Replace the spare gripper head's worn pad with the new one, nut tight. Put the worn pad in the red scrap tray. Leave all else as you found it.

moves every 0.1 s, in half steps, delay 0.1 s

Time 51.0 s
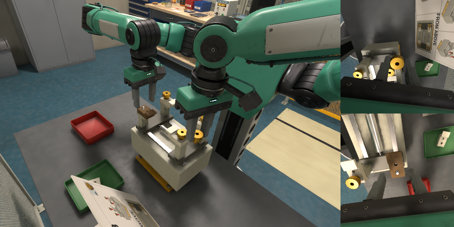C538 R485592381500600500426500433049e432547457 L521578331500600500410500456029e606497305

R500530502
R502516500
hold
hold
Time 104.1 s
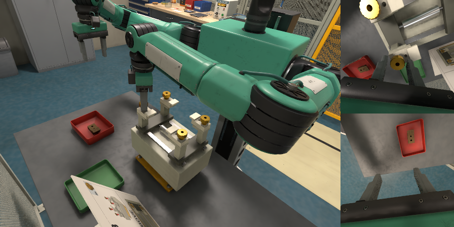C538 R432577436500600500426500433068e446558521 L485593382500600500523500403040e546544312

L502498500500392500500
L504498500500392500500e504476504
L504498500500392500500
L504498500500392502500
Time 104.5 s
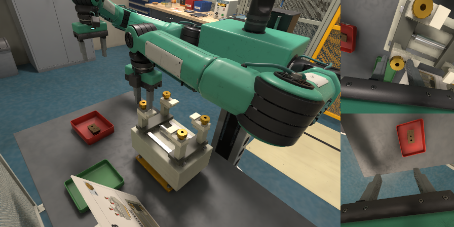C538 R432578436500600500426500433068e446558521 L485594382501600500586499448040e546540313

L502498500500392502500
L502498500500392500500
L504498500500392500500e504474508
L504498500500390500500
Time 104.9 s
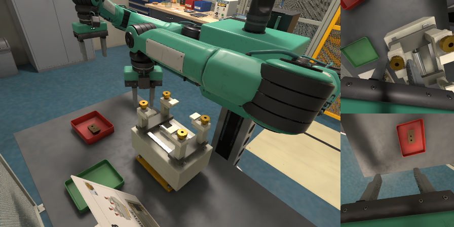C538 R432577436500600500426500433068e446558521 L485594382500600500597500526040e547535314

L504498498500392502500
L504498500500390502500
L504498500500390500500e505466512
L502498500500392500500
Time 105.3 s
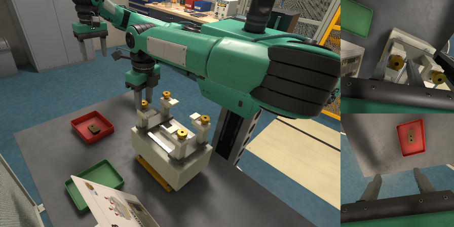C538 R432577436500600500426500433068e446558521 L485594382500600500548500588040e549529315

L502498500500392500500
L504500500500392500500
L504500500500390500500
L502498500500394500500e507462522
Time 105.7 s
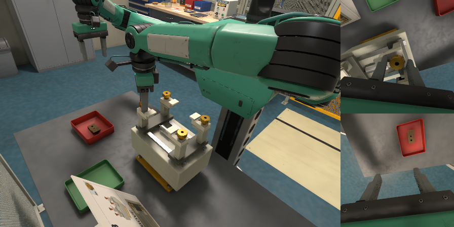C538 R432577436500600500426500433068e446558521 L485594382501600500469500595040e550521318

L502498500500406500500
L502496500500420500495
L504498500500440500500
L504498498498458500500
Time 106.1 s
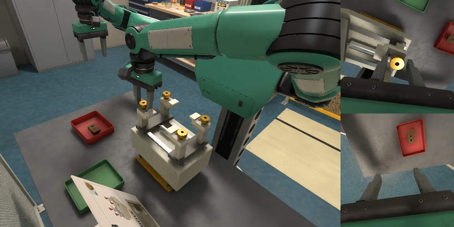C538 R432577437500600500426500433068e446558521 L485594383500600501415500553035e552514323

L504498500500478500500
hold
hold
L504500500500500500465
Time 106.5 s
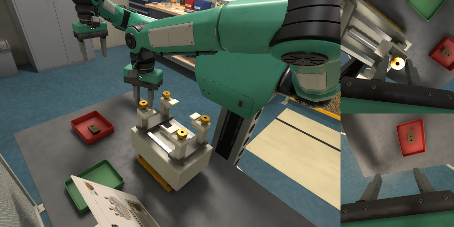C538 R432577436500600500426500433068e446558521 L485594382500600500406500535035e552512324

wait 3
L504498500
hold
hold
L504498500500516500500
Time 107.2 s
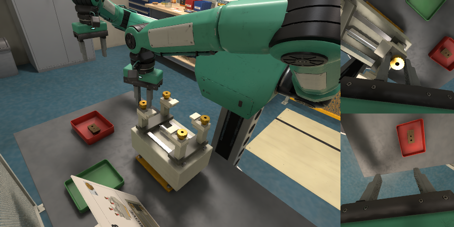C538 R432577436500600500426500433068e446558521 L484594382500600501406500535028e552512324

L504498500500534500500
L504498500500552500500
L504498500500568502500
L504498500500588502500
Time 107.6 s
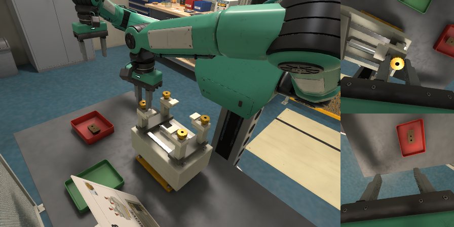C538 R432577436500600500426500433068e446558521 L485594382500600500420500560028e552514322

L504496500500600500500
L504496500500608500500
L504496502500608500500
L504496502500608500500
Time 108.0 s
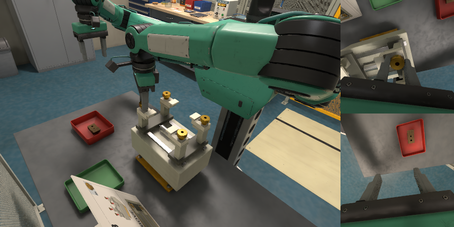C538 R432577436500600500426500433068e446558521 L485594382500600500483500599028e550522318

L504498502502608500500e491534489
L504496502502608500500
L504496502502610500500
L504496502502610500500
